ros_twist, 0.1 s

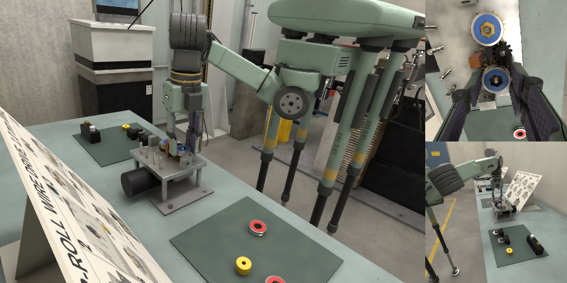R 651 9 116, 0 0 -100, -100 10 0, 36. Base. Camera 958 459 390, -60 -68 -43, -77 63 9

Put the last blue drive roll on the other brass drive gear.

twist: {linear: {x: 0.000, y: 0.000, z: -0.036}, angular: {x: 0.00, y: 0.00, z: 0.00}}
gripper: {position: 0.023}
cmd_vel: {linear: {x: 0.000, y: 0.000}, angular: {z: 0.00}}
